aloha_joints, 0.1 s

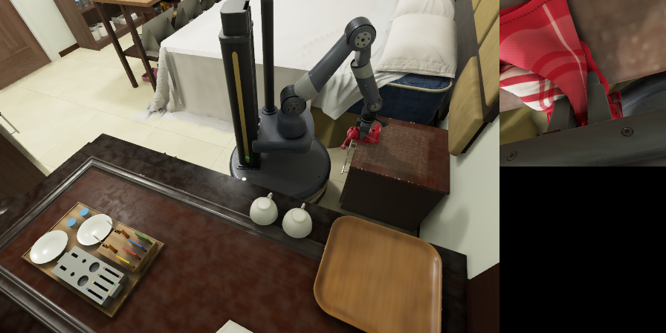R joints -5 45 107 1 28 23, 427 35 17, 1 1 -100, -33 -94 -1, 11. Torso joints 95. Base. Camera 33 -1028 996, -13 64 -75, 99 11 -8
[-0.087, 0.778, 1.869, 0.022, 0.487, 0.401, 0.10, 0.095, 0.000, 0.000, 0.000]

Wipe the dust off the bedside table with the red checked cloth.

[0.052, 0.761, 1.935, 0.008, 0.443, 0.272, 0.05, 0.095, 0.000, 0.000, 0.000]
